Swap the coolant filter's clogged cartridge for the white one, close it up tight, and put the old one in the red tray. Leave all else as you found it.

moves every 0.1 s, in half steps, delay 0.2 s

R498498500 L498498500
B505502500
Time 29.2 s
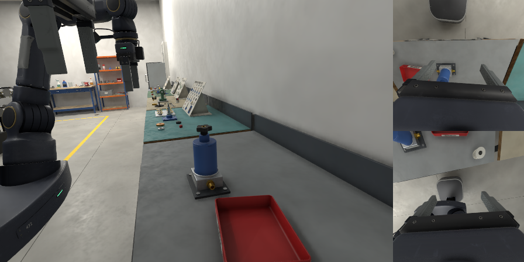C516 R451498332500600500511500401110e383451294 L444512419500600500489500599110e369450442

B517506500
B532511500
B543516501
R504502504 B549518501
B547517500
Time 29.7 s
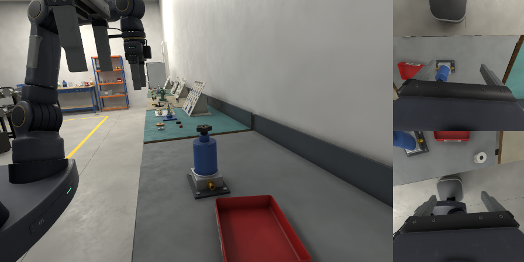C516 R459498336500600500511500401110e390451297 L452511423500600500489500599110e375450445

B538513500
B525509500
hold
hold
hold
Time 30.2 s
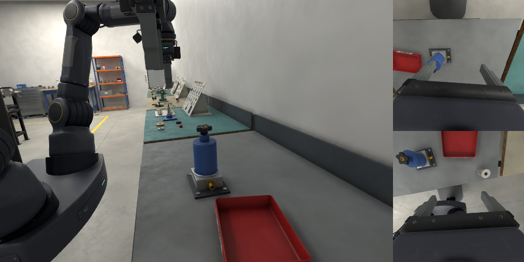C516 R478498346499600500511500401110e409451307 L471512433499600500488500599110e395450455

hold
hold
hold
hold
hold
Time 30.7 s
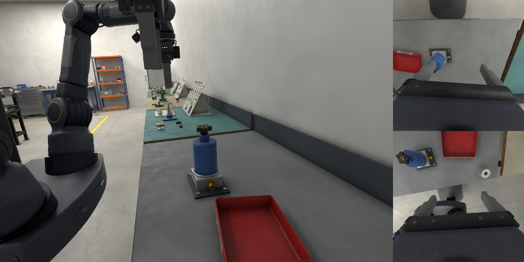C516 R478498346500600500511500401110e410451308 L471512432500600500488500599110e396450455

hold
L498500500
hold
L500498498500504500500
L504498494500510500500
L507500489500518500500
L509500487500524500500
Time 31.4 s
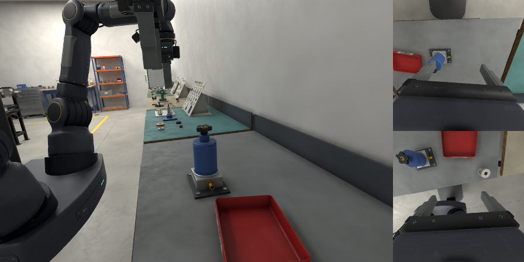C516 R477498346500600500511500401110e410451308 L471512432500600500490500600110e396450455

L513500487500530500500
L515498487500536500500
L515500485500540500500
L515502483500540498497
L515502483500540498500
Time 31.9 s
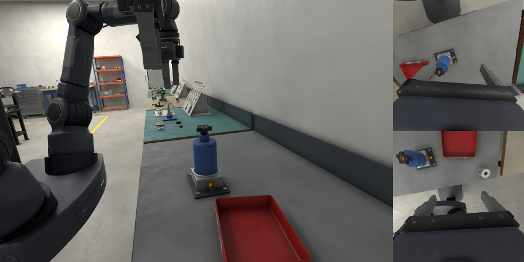C516 R477498346500600500511500401110e410451308 L475512428499600500520500598110e401451453

L515502483500540500496
L517502485500540500506
L517504485500540500500
L515504487500540500500
L513506485500540500497
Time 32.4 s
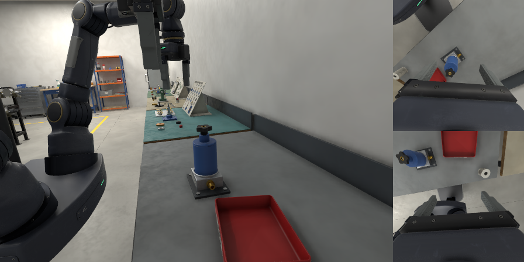C516 R477498346500600500511500401110e410451308 L479513424500600500550500586106e405452452

L513506485500540498507
L513506487500540498500
L513508487500540500500
L513508487500538500497
L513506487500538500500
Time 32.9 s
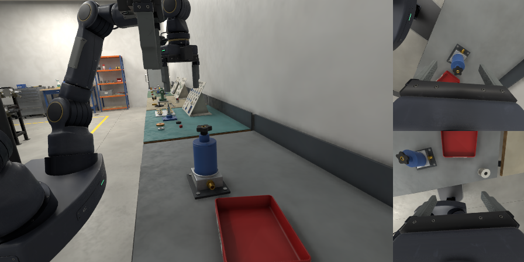C516 R477498346500600500511500401110e410451308 L484515420500600500581500559103e411454450

L513506485500540500496
L511508485500540500506
L509508485500540500504
L509508487498540498500
L509508487498540500490
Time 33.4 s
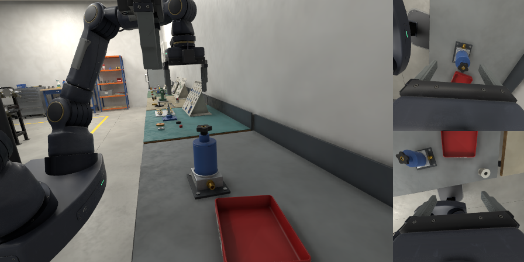C516 R477498346500600500511500401110e410451308 L487517417500600500595500531103e416455450

L509508489500540500496
L509510489500540500500
L509510489500538498500
L509508491500538498500
L509508489500540500500
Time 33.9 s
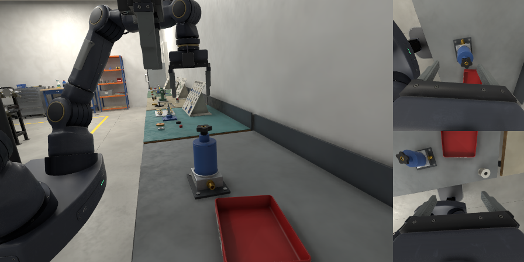C516 R477498346500600500511500401110e410451308 L490519414500600500600500494093e420457449

L509508489500540500495
L509508489500540500500
L507510491500540500493
L505512492500540500500
L505512492500540498500
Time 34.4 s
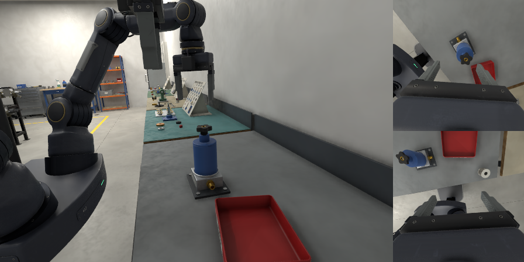C516 R477498346500600500511500401110e410451308 L493522411500600500591500459088e424459449

L505514492500538498500
L505516490500538500495
L505516490500540500500
L503518492500540500497
L504520494500540500500
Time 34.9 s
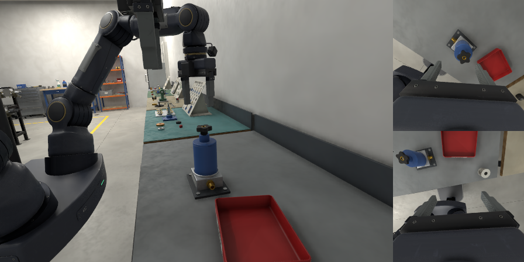C516 R477498346500600500511500401110e410451308 L495526408500600500571500430083e428462449

L506520494500540500500
L506516494500540500500
L505516492500538500496
L504516494498534500500
L502514496498530500500
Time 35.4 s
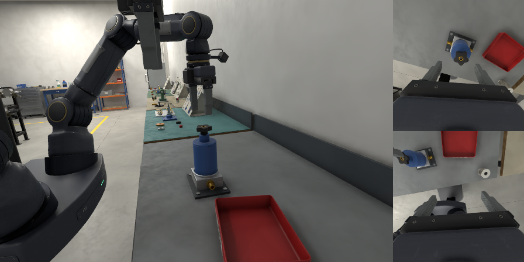C516 R477498346500600500511500401110e410451308 L497531407500600500541501409076e431465449

L500512498500524498500
L500508496500518498500
hold
L498500500500502500503
hold
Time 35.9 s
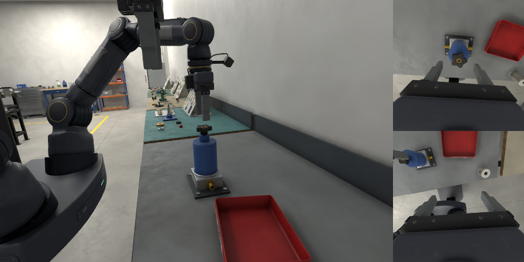C516 R477498346500600500511500401110e410451308 L498534405500600500519500402076e434467450

hold
L498498500500500500496
hold
hold
L498498500500500500506
hold
